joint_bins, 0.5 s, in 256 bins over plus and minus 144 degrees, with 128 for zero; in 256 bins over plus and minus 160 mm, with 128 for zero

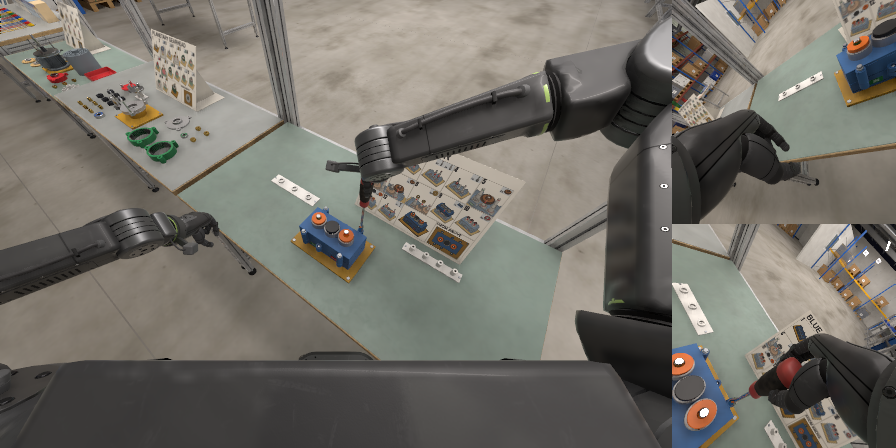R joints 114 25 -123 116 62 -71 112, 505 -78 1145, 0 0 -100, 97 -24 0, 25, tips 11 20 104, 20 59 105, 5 57 104, -8 36 47, -18 35 42. L joints 35 87 -61 127 42 -42 50, 421 323 1043, 0 0 -100, -99 17 0, 10, tips 13 -24 105, 13 -56 106, 5 -37 62, -9 -34 55, -18 -33 50. Torso joints 892. Base. Head 0 56. Camera 125 0 1550, 56 0 -83, 0 -100 0

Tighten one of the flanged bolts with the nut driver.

132 122 123 126 134 130 135 31 129 130 127 128 127 127 128 128 128 128 128 128 128 128 128 128 128 128 128 128 128 128 30 128 128 128 128 128 128 128 128 128 128 128 128 128 128 128 129 128 128 128 128 128
